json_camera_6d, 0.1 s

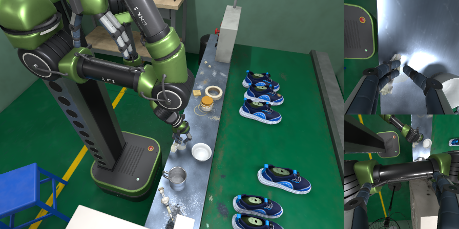R -183 -176 517, 1 64 77, 96 21 -19, 126, tips 0 -75 146, 12 74 147, -12 74 147. L 56 140 1072, 12 67 74, 95 14 -28, 5, tips 0 11 145, 12 -11 147, -12 -12 147. Camera 1680, -1 -64 -77
{"right": {"position": [-0.183, -0.176, 0.517], "rotation": [0.286, -0.737, 0.613, 0.958, 0.212, -0.192], "gripper": 0.126, "thumb": [0.000, -0.075, 0.146], "index": [0.012, 0.074, 0.147], "middle": [-0.012, 0.074, 0.147]}, "left": {"position": [0.056, 0.140, 1.072], "rotation": [0.287, -0.733, 0.616, 0.950, 0.137, -0.280], "gripper": 0.005, "thumb": [0.000, 0.011, 0.145], "index": [0.012, -0.011, 0.147], "middle": [-0.012, -0.012, 0.147]}}

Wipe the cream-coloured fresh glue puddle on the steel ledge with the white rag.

{"right": {"position": [-0.182, -0.175, 0.517], "rotation": [0.286, -0.736, 0.614, 0.958, 0.212, -0.192], "gripper": 0.126, "thumb": [0.000, -0.075, 0.146], "index": [0.012, 0.074, 0.147], "middle": [-0.012, 0.074, 0.147]}, "left": {"position": [0.064, 0.144, 1.074], "rotation": [0.287, -0.738, 0.611, 0.950, 0.138, -0.279], "gripper": 0.010, "thumb": [0.000, 0.011, 0.146], "index": [0.012, -0.015, 0.149], "middle": [-0.012, -0.016, 0.149]}}
